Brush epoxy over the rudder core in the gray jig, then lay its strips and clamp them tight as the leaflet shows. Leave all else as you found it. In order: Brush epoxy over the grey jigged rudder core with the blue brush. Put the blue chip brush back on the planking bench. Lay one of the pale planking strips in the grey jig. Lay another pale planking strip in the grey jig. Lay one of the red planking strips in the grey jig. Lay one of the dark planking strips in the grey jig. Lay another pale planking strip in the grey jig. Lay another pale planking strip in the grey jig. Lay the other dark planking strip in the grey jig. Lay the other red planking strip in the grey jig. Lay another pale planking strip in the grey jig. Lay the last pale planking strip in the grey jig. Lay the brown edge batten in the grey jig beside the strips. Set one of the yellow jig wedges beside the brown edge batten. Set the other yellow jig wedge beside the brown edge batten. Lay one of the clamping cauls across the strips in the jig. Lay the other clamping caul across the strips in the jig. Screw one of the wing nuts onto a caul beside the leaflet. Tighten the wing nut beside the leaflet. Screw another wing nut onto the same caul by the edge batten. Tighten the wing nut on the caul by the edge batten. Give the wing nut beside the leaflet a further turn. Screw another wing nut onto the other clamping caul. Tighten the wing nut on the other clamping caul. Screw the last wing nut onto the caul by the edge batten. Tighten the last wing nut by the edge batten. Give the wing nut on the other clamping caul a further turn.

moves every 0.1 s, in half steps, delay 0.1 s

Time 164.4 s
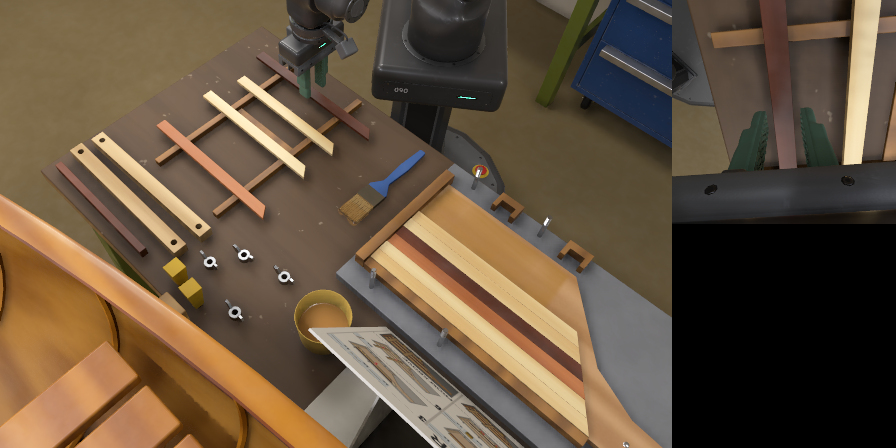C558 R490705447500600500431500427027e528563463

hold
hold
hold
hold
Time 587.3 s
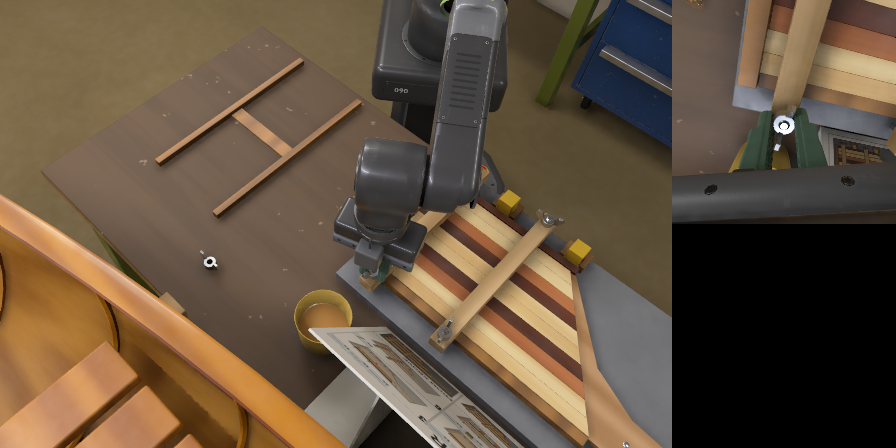C558 R515696351500600500591500458016e543583420

hold
hold
hold
R502502501500506500504
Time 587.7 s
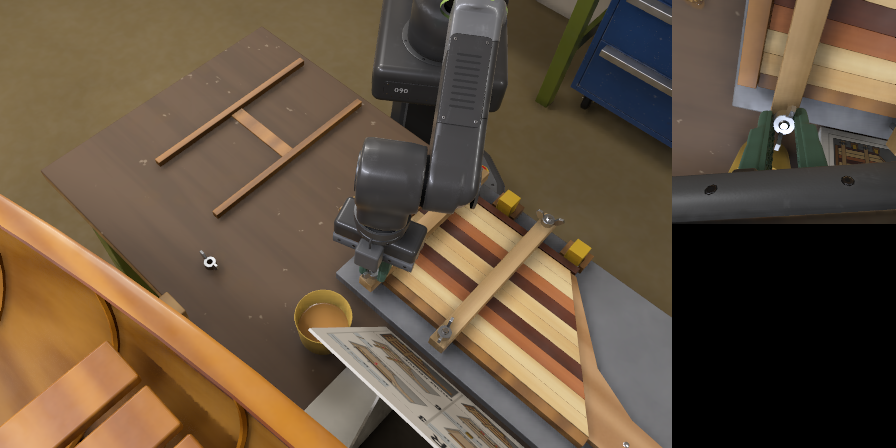C558 R515696351500600500591500458016e543583420

R502502501500546500500
R502502501500588500500
R502502501500606500500
R501502502500610500500
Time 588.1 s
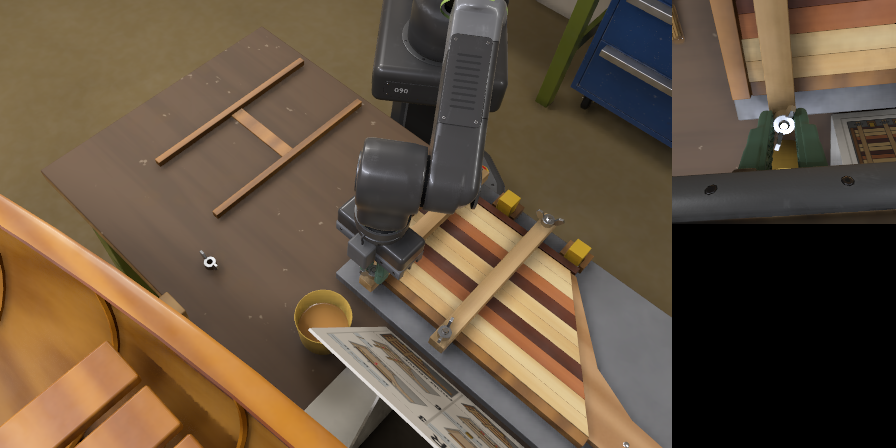C558 R515696350500600500557500418017e543583420

R501502502500612500500
R501502502500612500500
R501502504500610500500
R501502504500610500500
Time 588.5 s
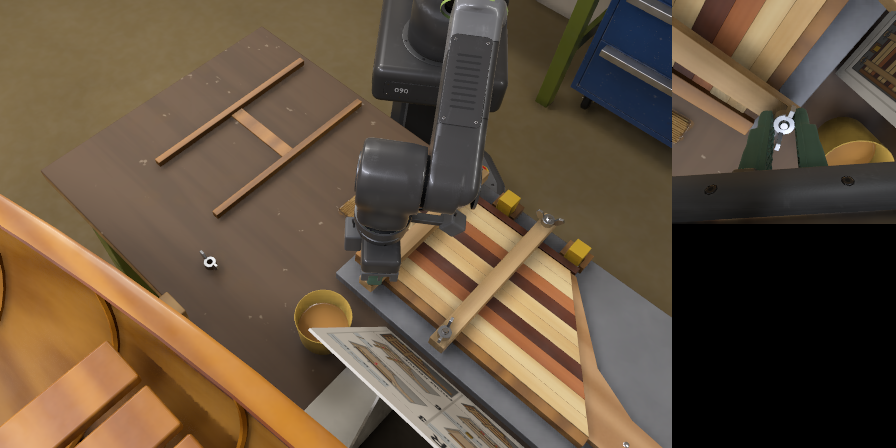C558 R515696350500600500477500403017e543583420

R501502504502612499500
R501502504502612499500
R501502504500612500500
R502502506500610500500
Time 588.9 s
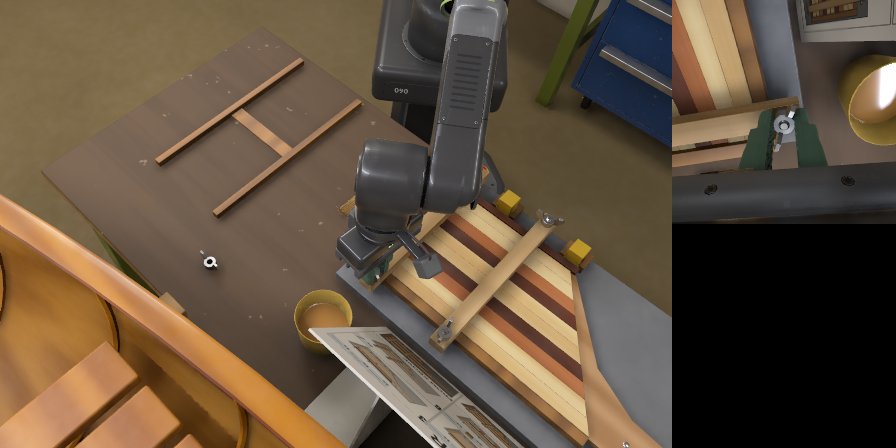C558 R515696350500600500413500451017e543583420

R502502506502610499500
R502500506502612499500
R502500506502612499500
R504500505502612499500
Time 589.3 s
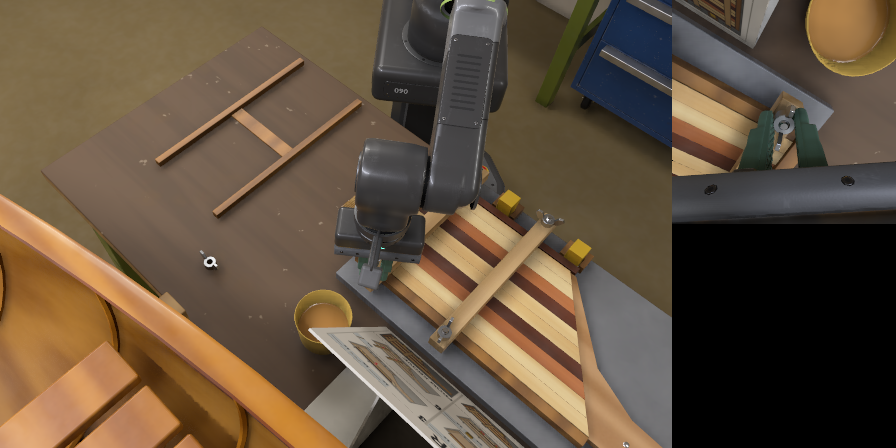C558 R514696350500600500405500531017e543583420

R504500505500612500500
R504500505500610500500
R504500505501610498500
R504500505501612498500
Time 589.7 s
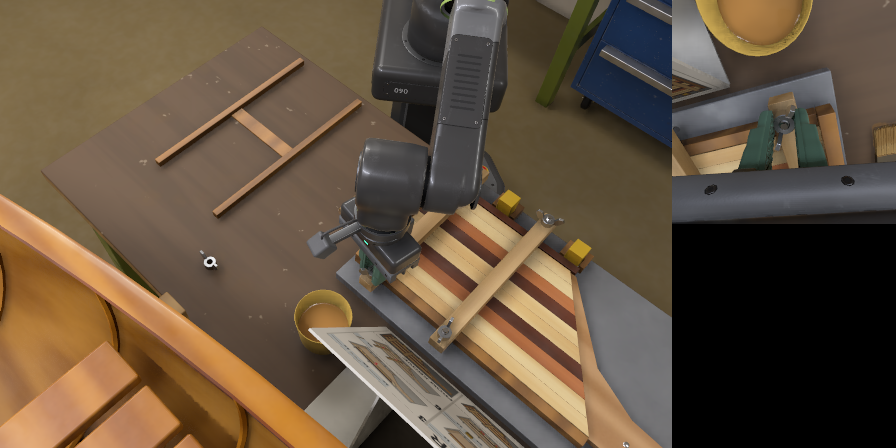C558 R514696350500600500459500591017e543583420

R505500505500612500500
R505500505500610500500
R505500503500610500500
R505500503499612498500
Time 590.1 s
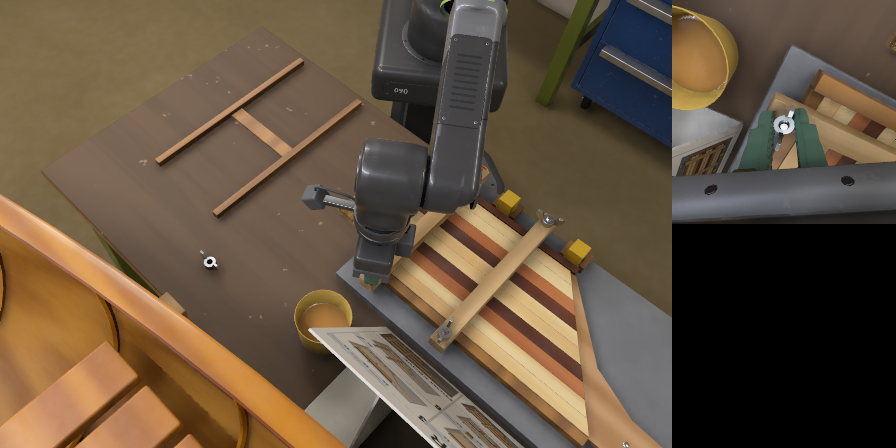C558 R514696350499600500540500592017e543583420

R505500503499612498500
R505500503500612500500
R505500503500610500500
R504500501500602500533
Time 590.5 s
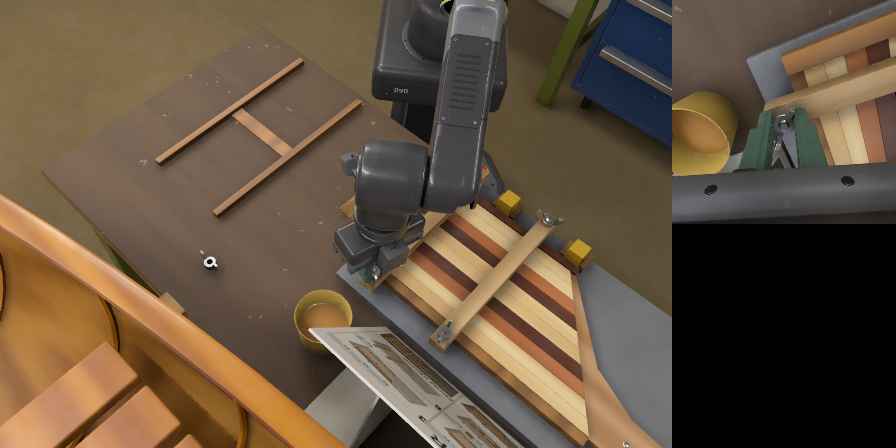C558 R514696350500600500595500532017e543583420

R502500501500564500500
hold
hold
hold
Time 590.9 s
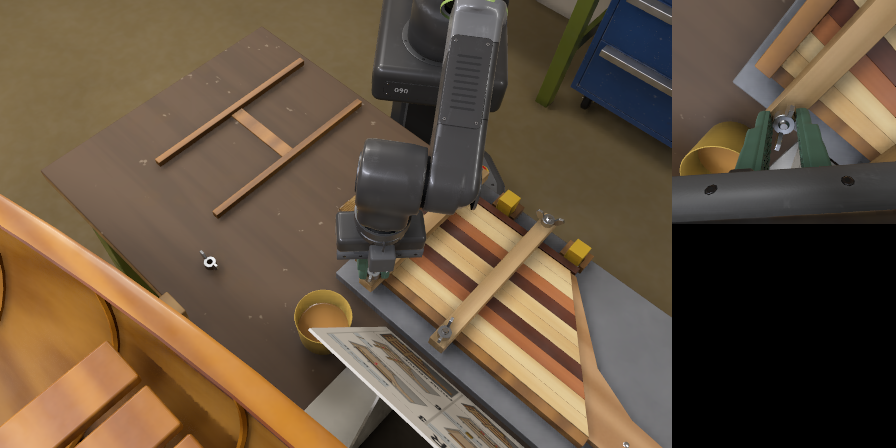C558 R515697350500600500600500505042e543583420

hold
hold
hold
hold
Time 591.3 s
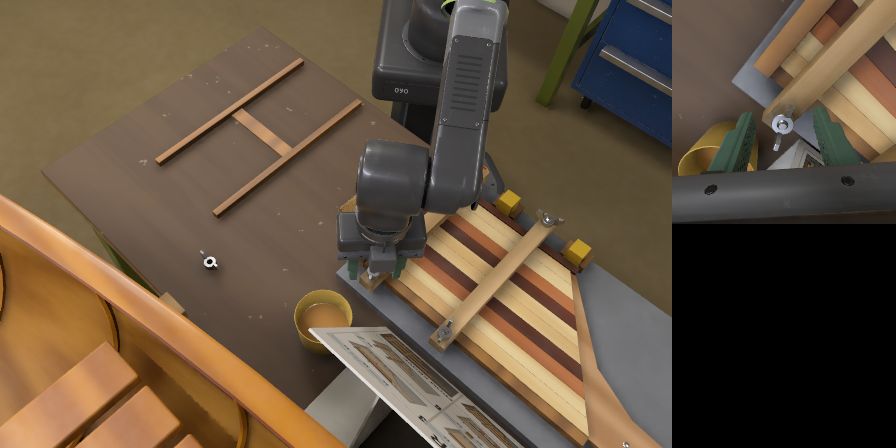C558 R515697350500600500600500505050e543583420

hold
hold
hold
R499500502
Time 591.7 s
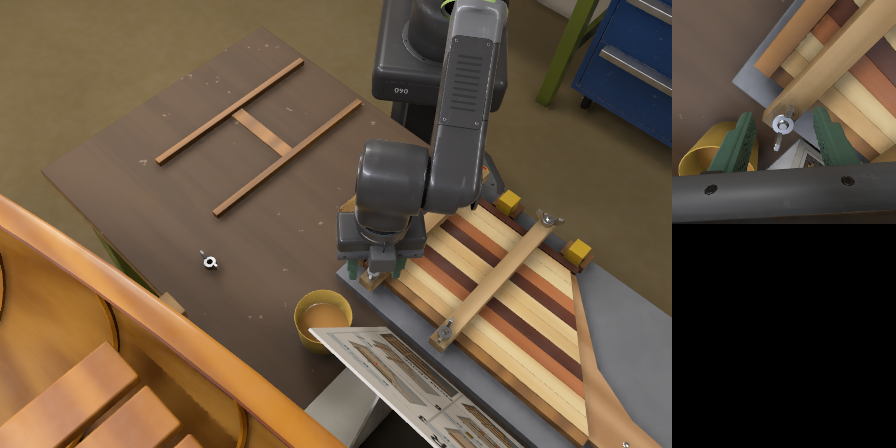C558 R515697350500600500600500505050e543583420

hold
hold
hold
hold
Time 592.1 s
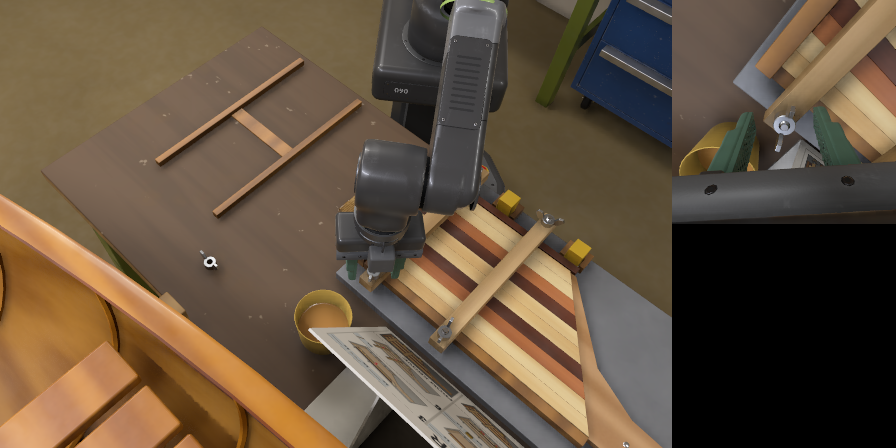C558 R514697351500600500600500505050e543583420

hold
hold
hold
hold
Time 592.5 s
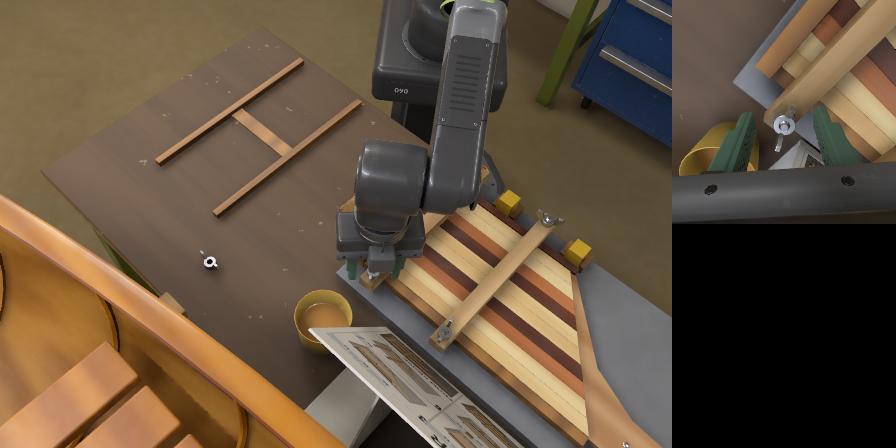C558 R514697351500600500600500505050e543583420

hold
hold
hold
hold
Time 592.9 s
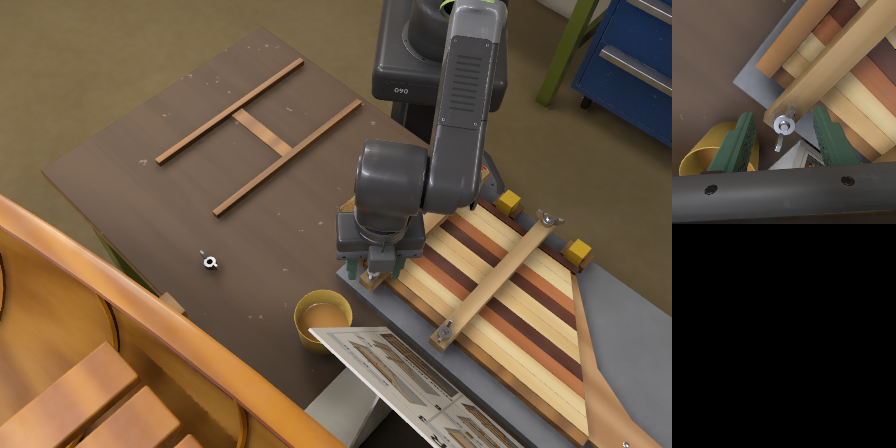C558 R514697351500600500600500505050e543583420

hold
hold
hold
hold
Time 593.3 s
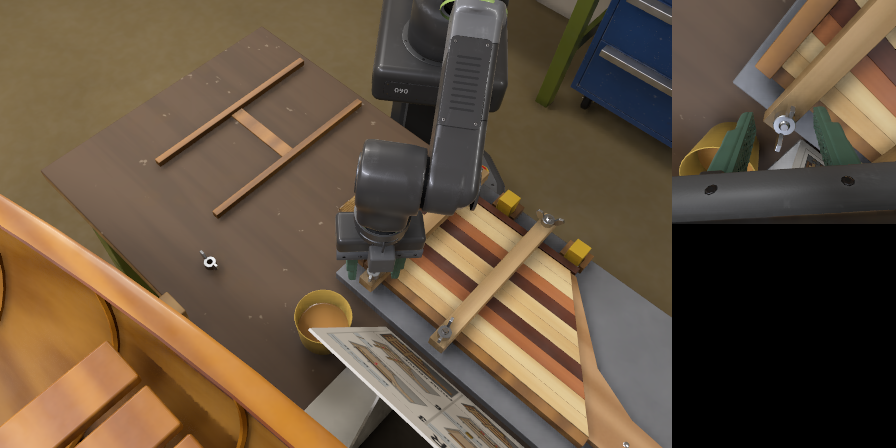C558 R514697351500600500600500505050e543583420

hold
hold
hold
hold
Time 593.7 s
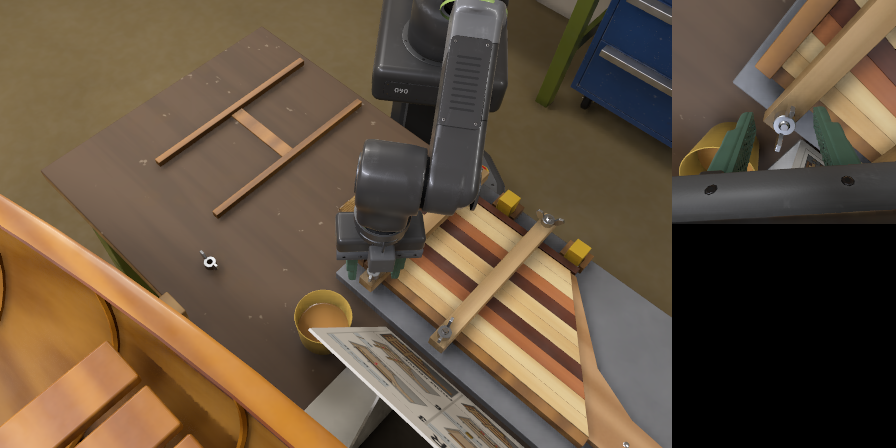C558 R514697351500600500600500505050e543583420

hold
hold
hold
R501498502500454500500
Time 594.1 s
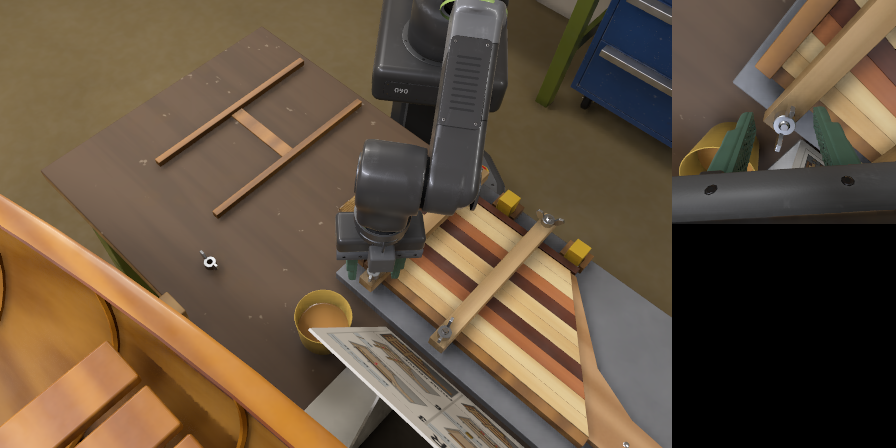C558 R514697351500600500600500505050e543583420

R501498502499408498500
R501498502499392498500
R501498502500390500500
R501498502500390500500
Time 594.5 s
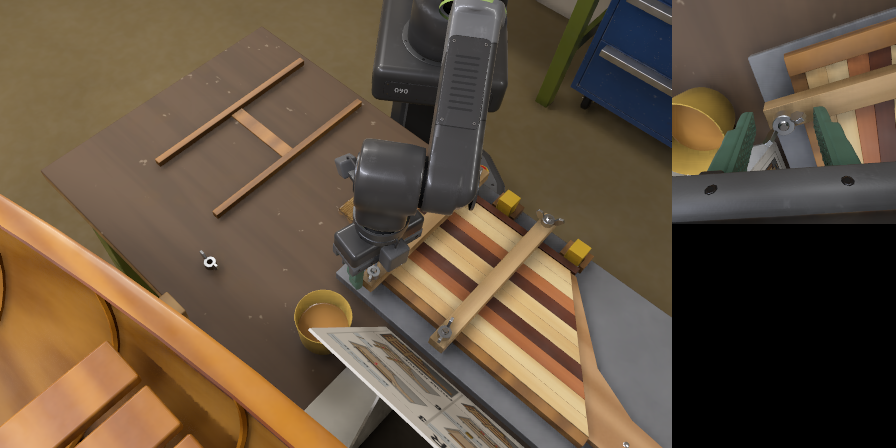C558 R514697351500600500569500572050e543583420

R501498502500390500500
R501498502500390500500
R502498501500390500500
R501500502500390500500
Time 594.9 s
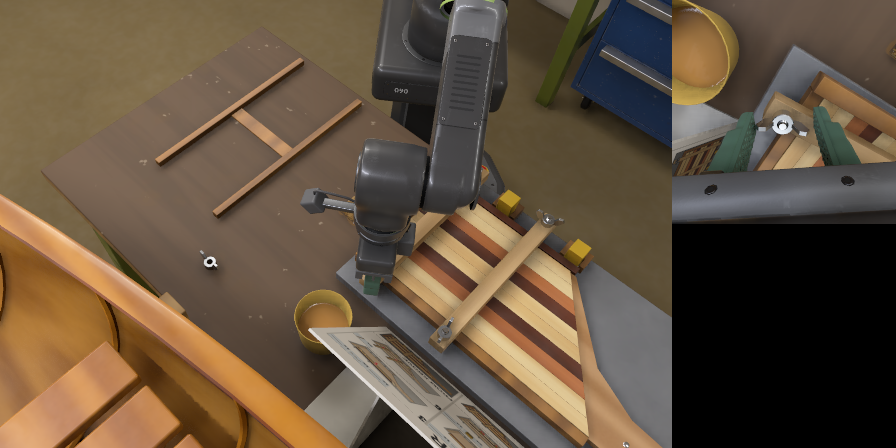C558 R515697351500600500493500600050e543583420

R501500502499388498500
R501498502499388498500
R501498502500390500500
R501498502500390500500
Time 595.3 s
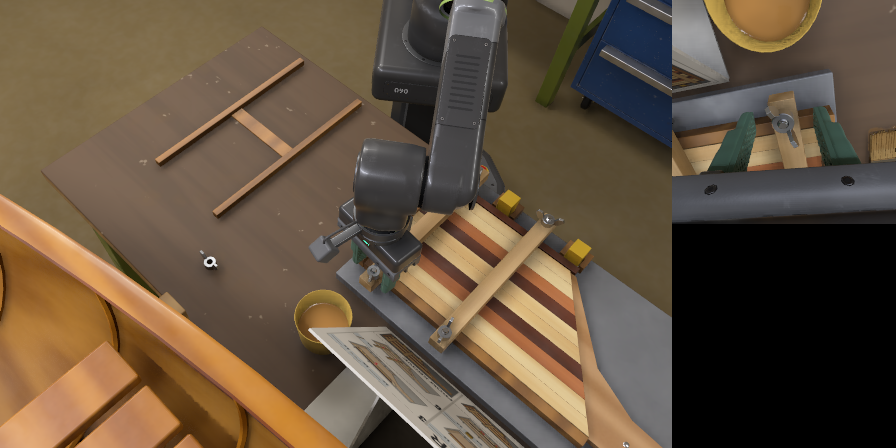C558 R514697351500600500421500562050e543583420

R501498502500390500500
R501498502500390500500
R501498502500390500500
R501500502500390500500
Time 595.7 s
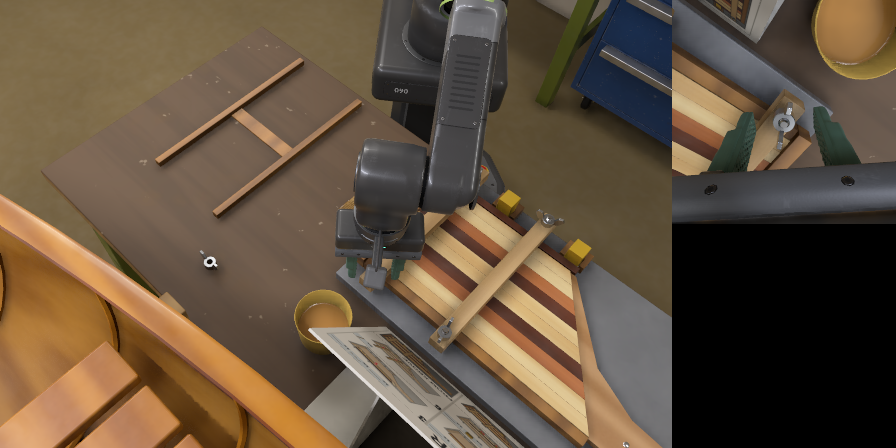C558 R515697351500600500401500483050e543583420

R501500502500390500500
R501498502500390500500
R501498502500390500500
R501498502500390500500
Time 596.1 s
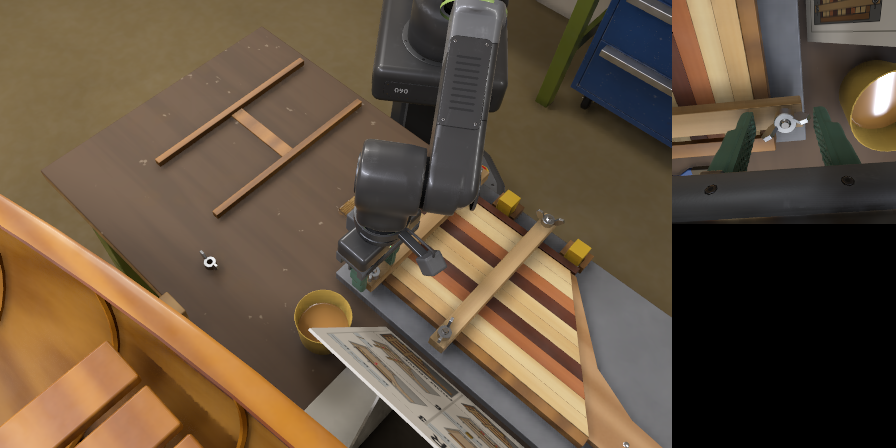C558 R514697351500600501446501416050e543583420

R501498502500390500500
R501498502499390498500
R501498502499390498500
R500500500498390501500
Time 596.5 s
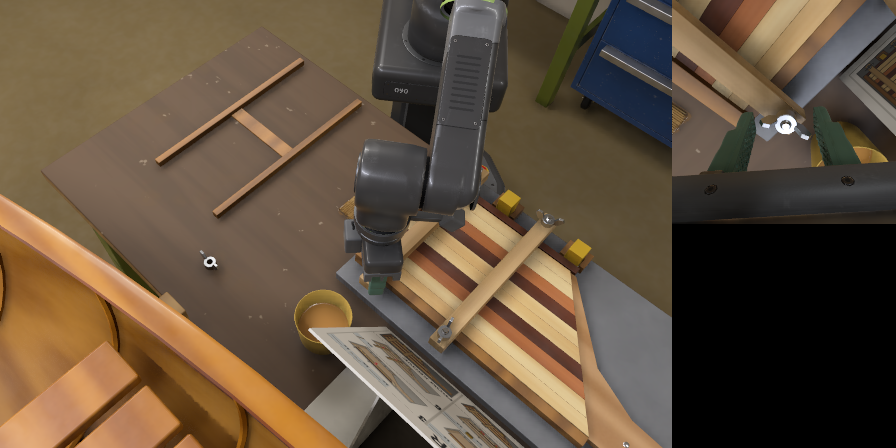C558 R514697351500600501527501404050e543583420

R500500500498388501500
R501498502500388500500
R501498502500398500460
R501498502500436500460
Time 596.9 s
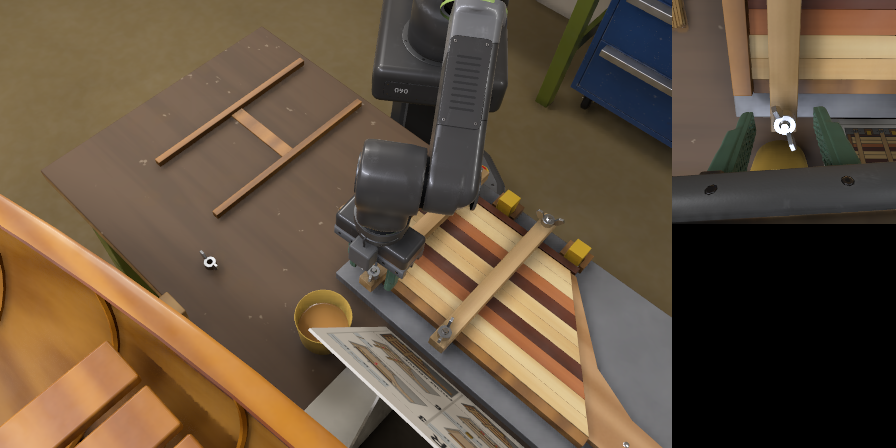C558 R514697350500600500588500453050e543583420

R501498502500476500460
hold
R501498502500500500460
R501498502500500500473
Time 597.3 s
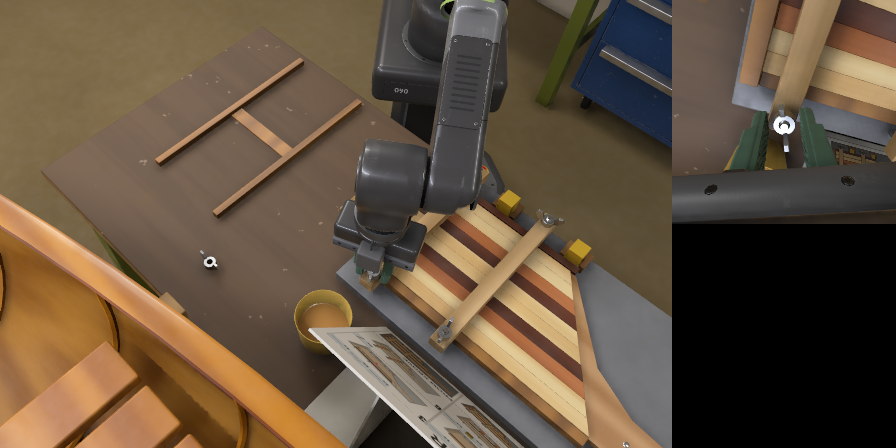C558 R514697350500600500593500463018e543583420

hold
hold
hold
hold
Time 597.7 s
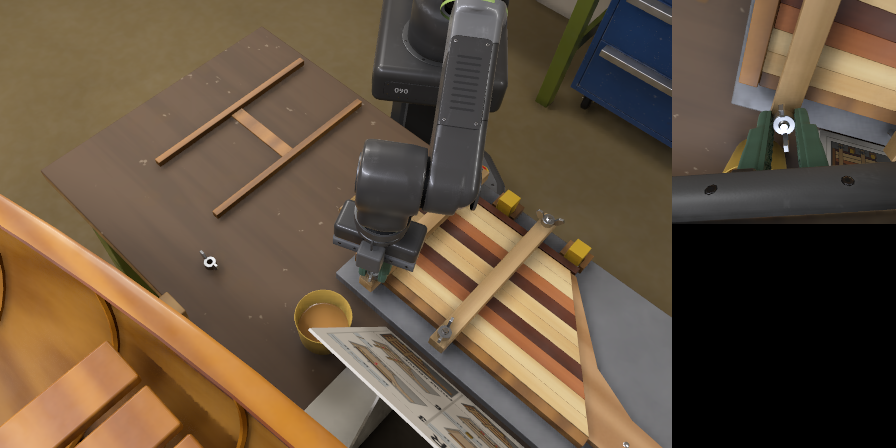C558 R515697350500600500593500463017e543583420

hold
hold
hold
hold
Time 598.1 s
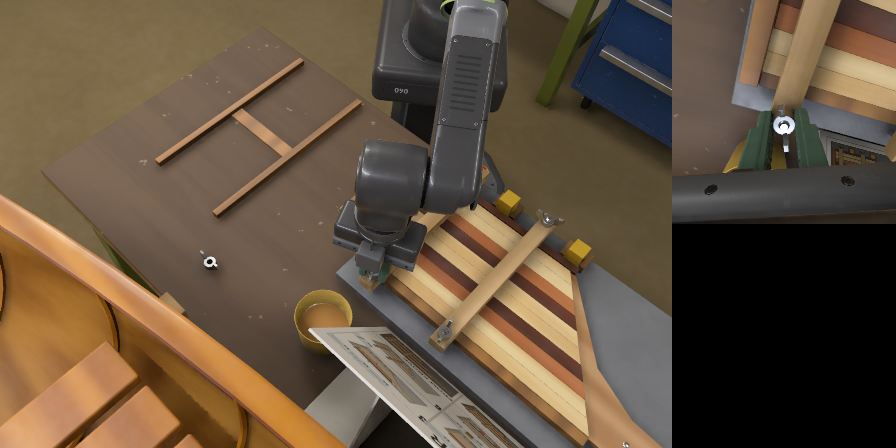C558 R515697350500600500593500463017e543583420

hold
hold
R501498502500508500504
R501498502500546500500
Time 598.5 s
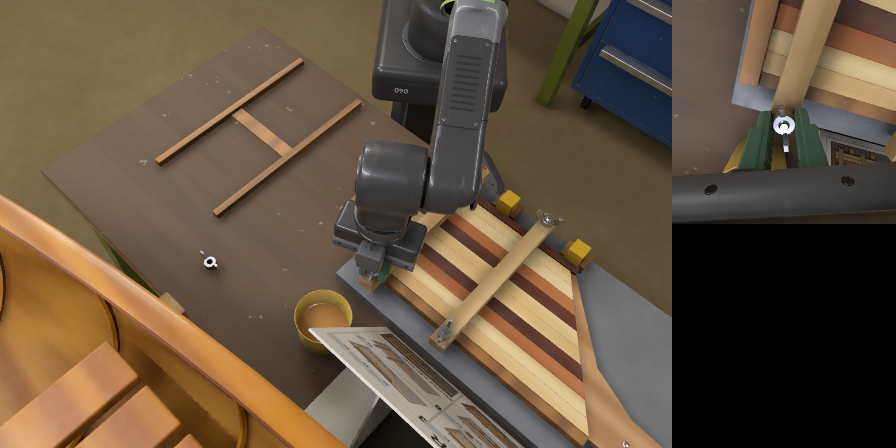C558 R515697350500600500592500461017e543583420

R501498502500588500500
R501498502500606500500
R499498502500610500500
R499498502500612500500
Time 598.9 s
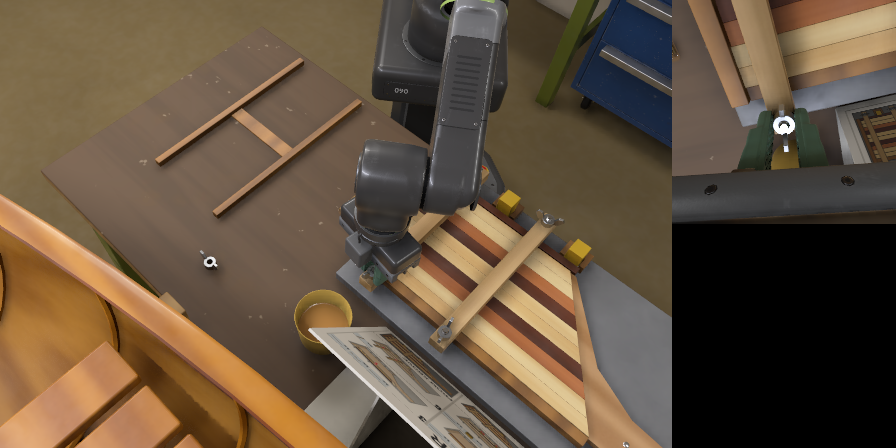C558 R515697350500600500542500409018e543583420

R499498504500612500500
R499498504500610500500
R499496504501610502500
R499496504501610502500
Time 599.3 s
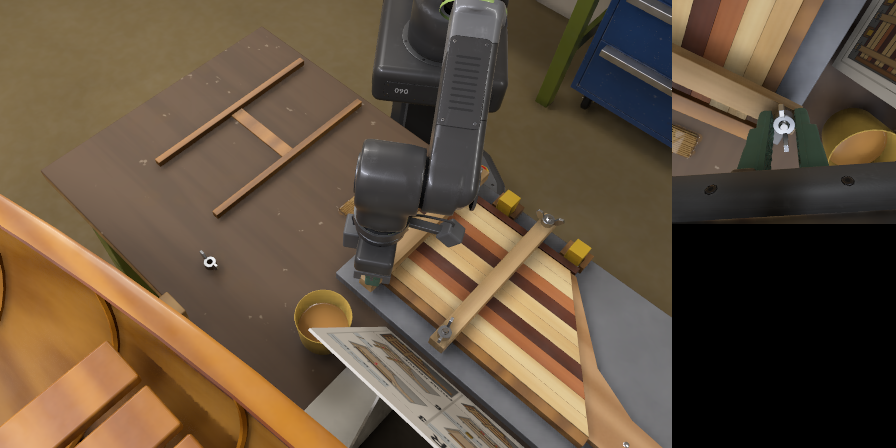C558 R515697350500600500461500408018e543583420

R499496504500610500500
R499496504500612500500
R499496504502612499500
R500496506502610499500
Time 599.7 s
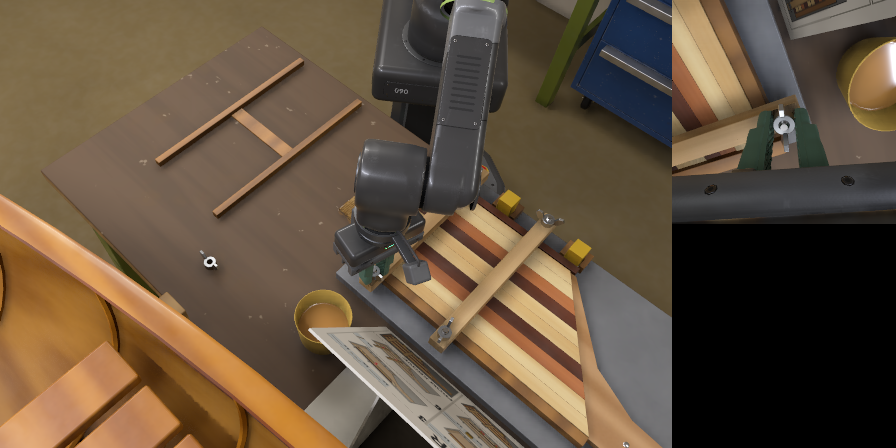C558 R514697350500600500405500468018e543583420

R500496506500610500500
R500496506500610500500
R502496506502612499500
R502496506502612499500
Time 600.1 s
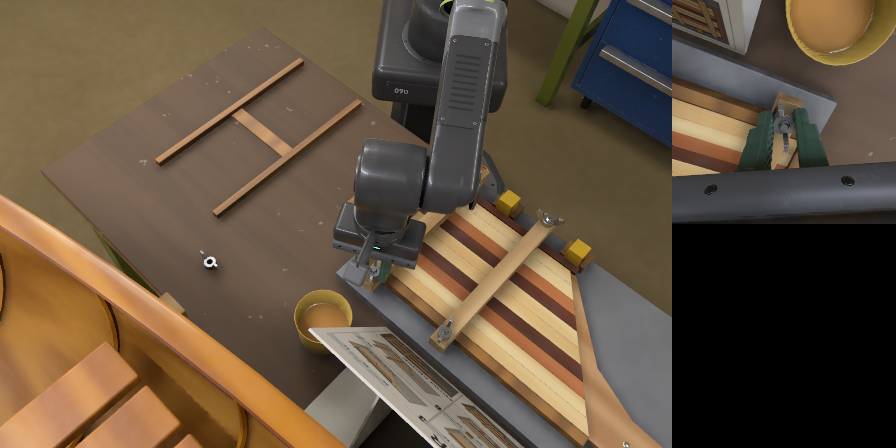C558 R514697350500600500413500548018e543583420

R502496506502610499500
R502496506502610499500
R502496506500610500500
R501496504500610500500
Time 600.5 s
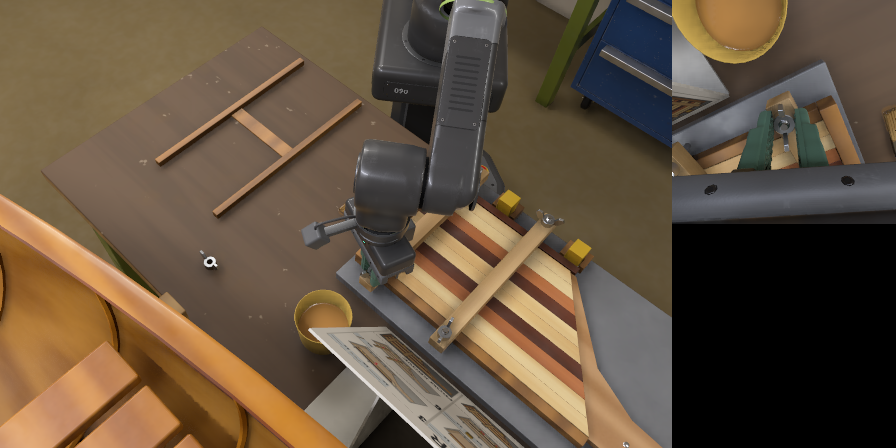C558 R514697350500600500477500597018e543583420

R501496504502612499500
R501496504502612499500
R501496504500610500500
R501496504500610500500
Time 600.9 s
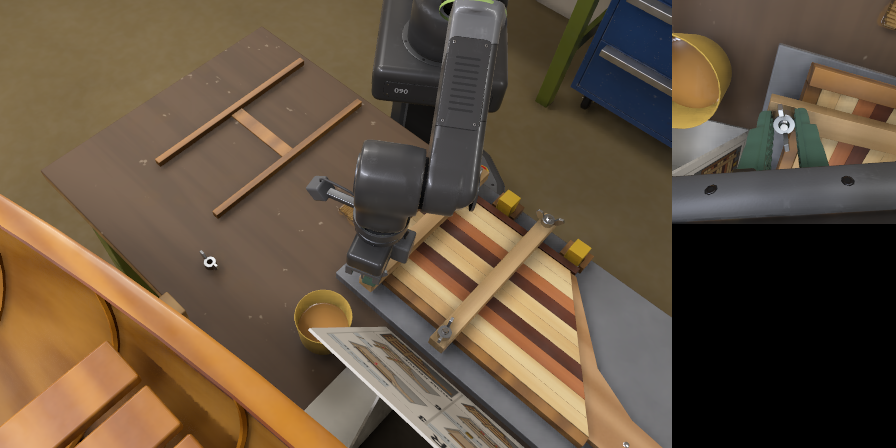C558 R514697350500600500557500582018e543583420

R501496504500610500500
R501496504500610500500
R501496504500604500532
R501496504500564500500
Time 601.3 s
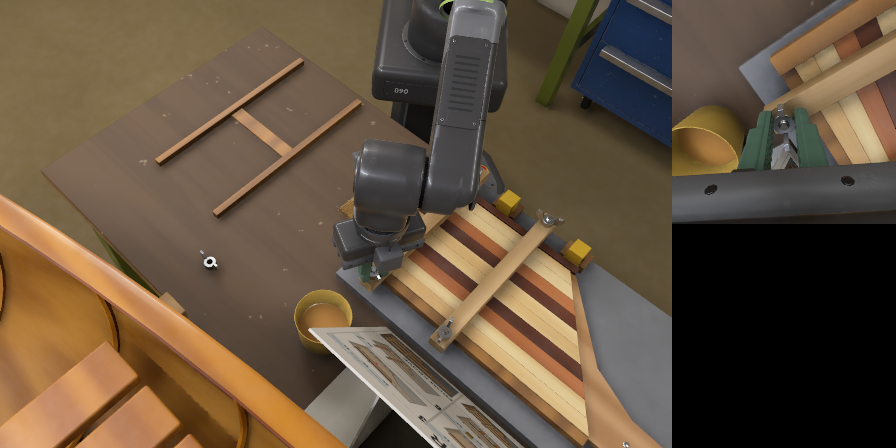C558 R514697350500600500599500515018e543583420

hold
hold
hold
hold
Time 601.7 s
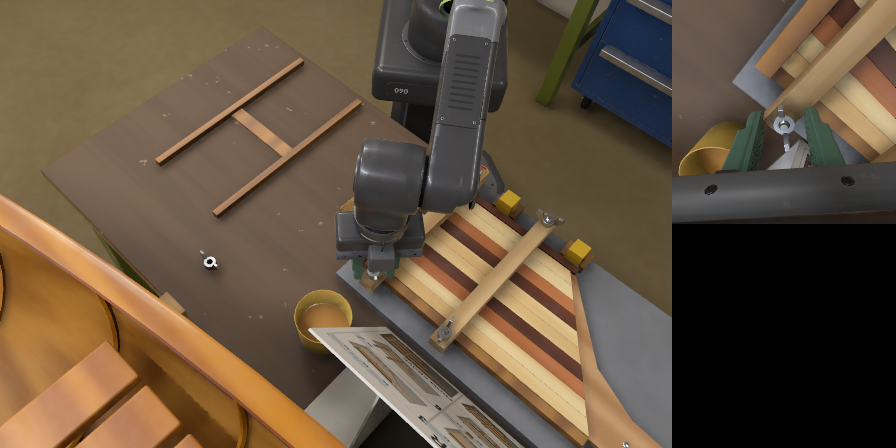C558 R514696351500600500600500506050e543583420

hold
hold
hold
hold
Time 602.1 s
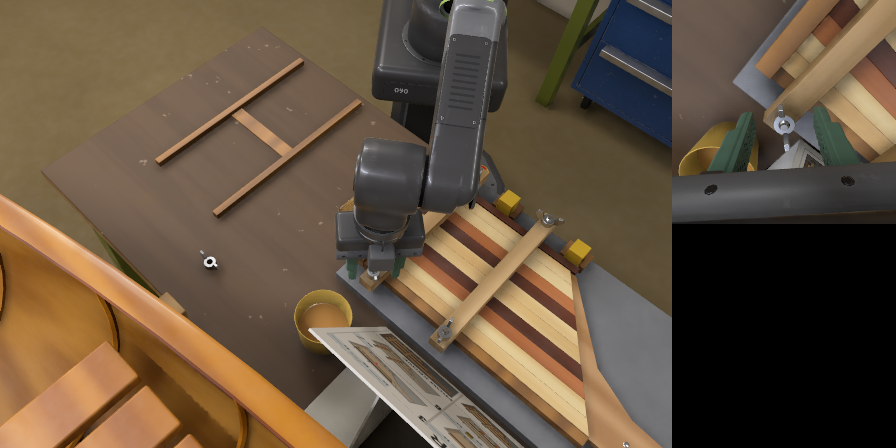C558 R514697351500600500600500506050e543583420

hold
hold
hold
hold
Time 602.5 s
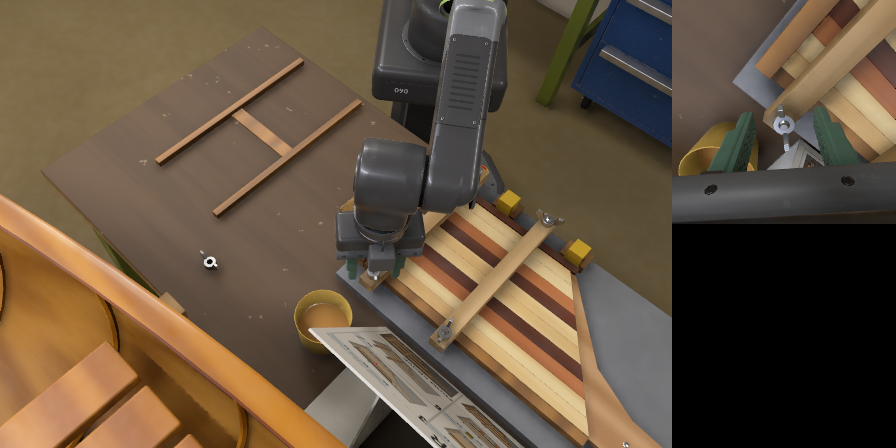C558 R514697351500600500600500506050e543583420

hold
hold
hold
hold
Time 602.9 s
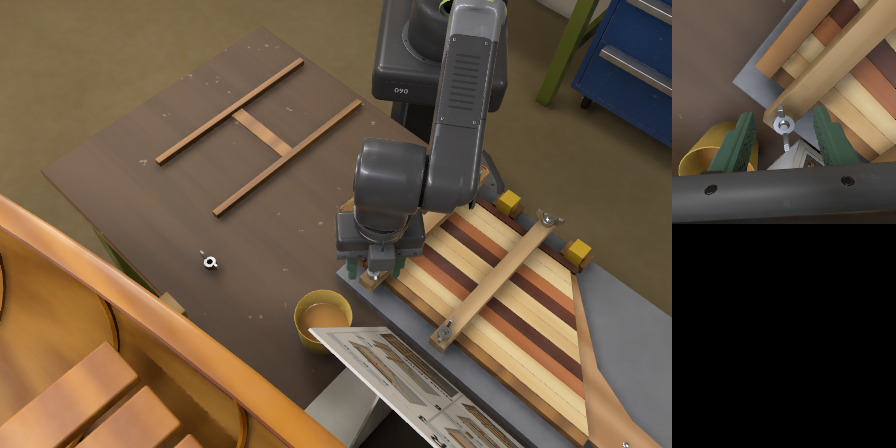C558 R514697351500600500600500506050e543583420

hold
hold
hold
hold
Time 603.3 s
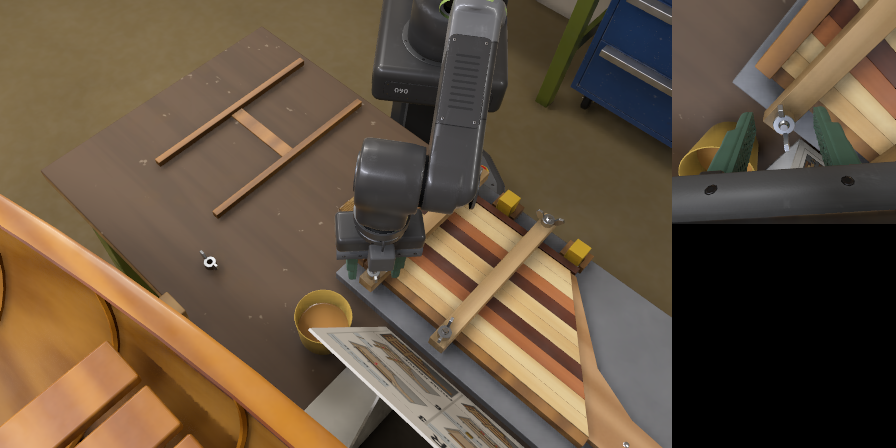C558 R514697351500600500600500506050e543583420

hold
hold
hold
hold
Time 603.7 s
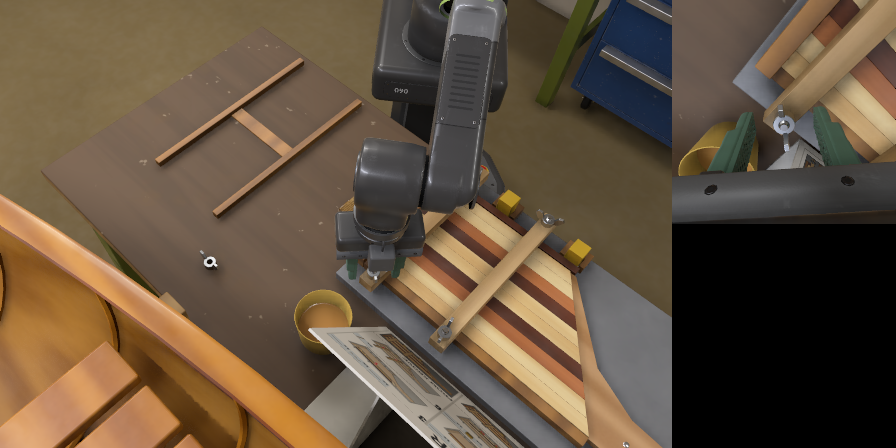C558 R514697351500600500600500506050e543583420

hold
hold
hold
R501498502500454500500
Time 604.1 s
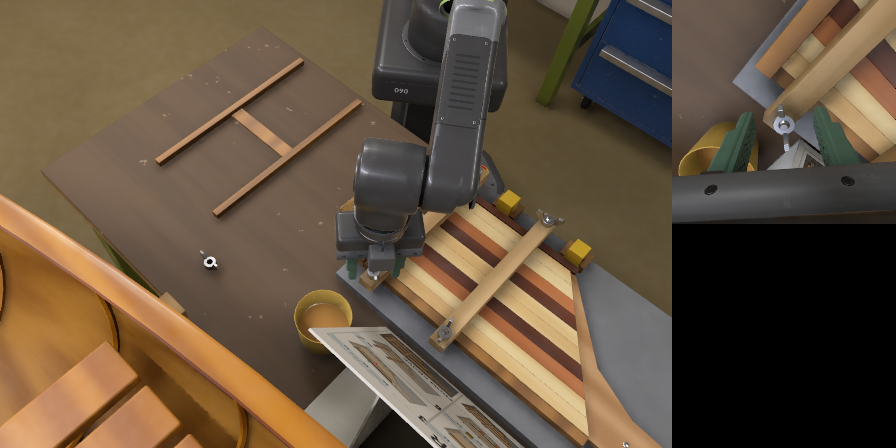C558 R514697351500600500600500506050e543583420

R501498502500408500500
R501498502500392500500
R501498502500390500500
R501498502500390500500
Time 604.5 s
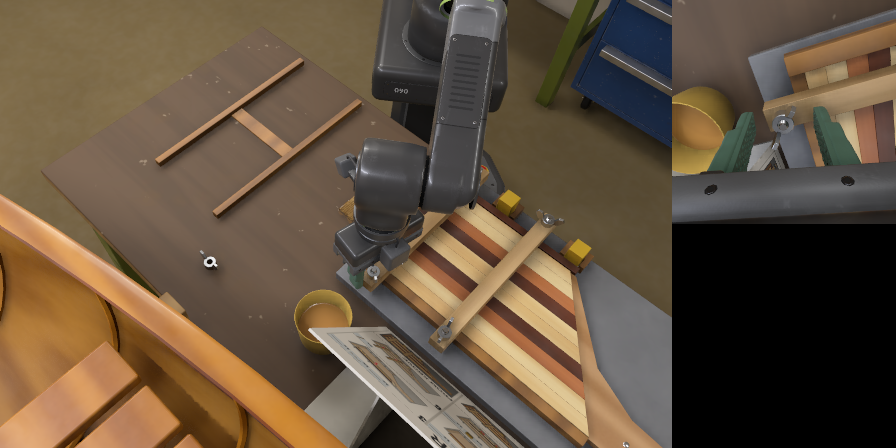C558 R514696351500600500569500573050e543583420

R501498502500390500500
R501498502500390500500
R501500502500390500500
R501500502499390498500
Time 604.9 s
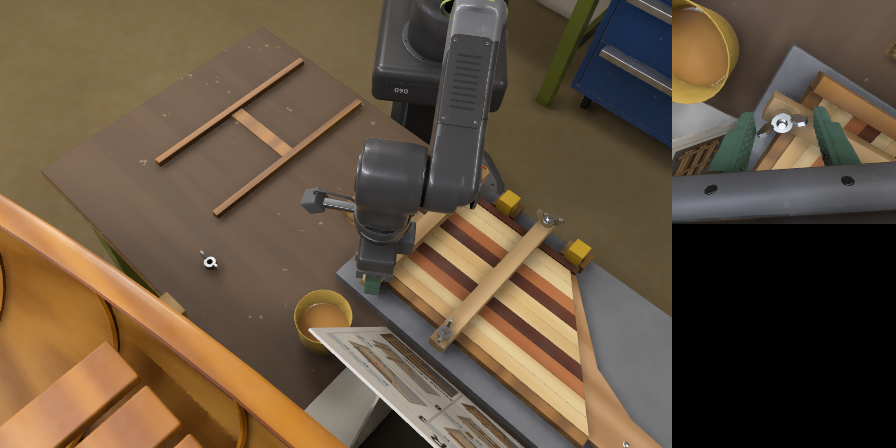C558 R514696351500600500492500600050e543583420

R501498502499388498500
R500498500500388500500
R501498502500390500500
R501498502500390500500
